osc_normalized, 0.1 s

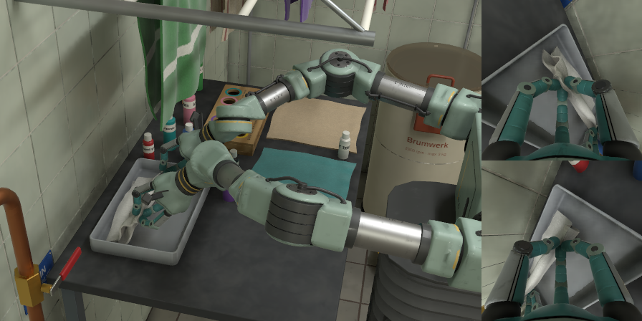R 766 -123 69, 69 -1 -73, -73 0 -69, 1, tips 0 -12 145, 3 5 142, -6 2 142. L 767 52 69, 69 -1 -73, 73 -1 69, 3, tips 0 13 144, 5 -6 142, -7 -3 142. Base. Camera 314 1123 1027, 18 -80 -57, -97 -23 3

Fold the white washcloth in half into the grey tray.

[-0.027, -0.001, -0.025, 0.001, 0.051, 0.013, 0.67, 0.000, 0.000, 0.000, 0.000, 0.000, 0.000, 0.000, 0.000, 0.000, -0.026, 0.002, -0.022, 0.001, 0.049, 0.000, 0.71, 0.000, 0.000, 0.000, 0.000, 0.000, 0.000, 0.000, 0.000, 0.000, 0.000, 0.000, 0.000]
